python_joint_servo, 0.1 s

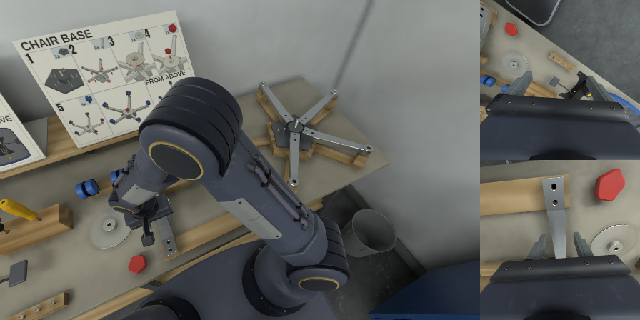R joints -57 54 -13 104 -11 35 57, 346 96 853, 8 0 -100, -1 100 0, 54. L joints -21 -26 -36 110 -35 87 16, 227 425 1083, 0 0 -100, -48 88 0, 110. Torso joints 505. Base. Camera 36 -29 1507, 51 -25 -82, -43 -90 0
right.servo_j([-0.996, 0.935, -0.231, 1.823, -0.192, 0.611, 0.986])
right.gripper.move(0.054)
left.servo_j([-0.370, -0.456, -0.633, 1.919, -0.605, 1.517, 0.287])
left.gripper.move(0.110)
torso.move(0.505)
base.move(0.000, 0.000, 0.000)

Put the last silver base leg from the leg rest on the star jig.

right.servo_j([-0.993, 0.940, -0.232, 1.827, -0.193, 0.601, 0.985])
